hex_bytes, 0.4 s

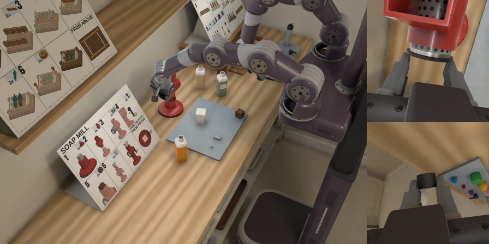R 361 1185 1523, 46 86 21, -49 5 87, 27. L -103 1164 1357, -7 92 39, 86 25 -45, 54. Base. Camera 1307, 0 70 71, 100 1 0

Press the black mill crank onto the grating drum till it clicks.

800800800800800800FEB8747FE82A8008008006C2800800800
